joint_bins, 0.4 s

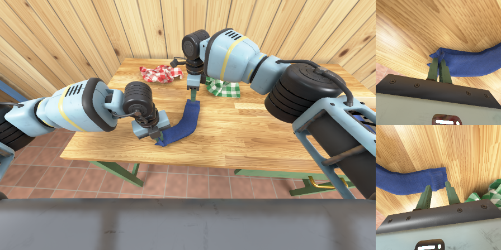R joints 117 1 -87 48 86 -90 145, 637 -26 861, 0 0 -100, 99 -14 0, 34. L joints 106 36 -85 116 -103 88 102, 443 113 815, 3 -6 -100, 39 -92 7, 6. Torso joints 357. Base. Head 0 55. Camera 203 0 1247, 57 0 -82, 0 -100 0

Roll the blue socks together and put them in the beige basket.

128 129 128 130 128 129 129 80 128 127 128 127 128 128 128 17 128 128 128 128 128 128
